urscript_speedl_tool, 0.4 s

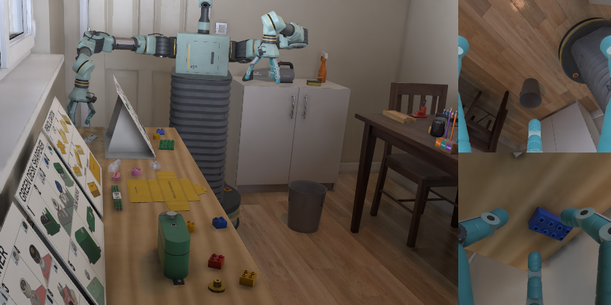R -630 536 2105, -11 99 -5, -91 -12 -40, 64, tips 0 -40 147, 35 20 147, -35 20 147. L 183 293 2150, 0 100 0, -100 0 -7, 142, tips 0 82 147, 71 -41 147, -71 -41 147. Base. Camera 598, 2 29 96, 100 -7 0

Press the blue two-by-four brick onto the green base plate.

speedl(in_tool([-0.003, 0.003, 0.007, 0.00, 0.00, 0.00]), a=5) # right
rq_move(140) # right
set_thumb([0.000, 0.000, 0.000]) # right
set_index([0.000, 0.000, 0.000]) # right
set_middle([0.000, 0.000, 0.000]) # right
speedl(in_tool([0.000, 0.000, 0.000, 0.00, 0.00, 0.00]), a=5) # left
rq_move(0) # left
set_thumb([0.000, 0.000, 0.000]) # left
set_index([0.000, 0.000, 0.000]) # left
set_middle([0.000, 0.000, 0.000]) # left
set_base([0.000, 0.000, 0.000])
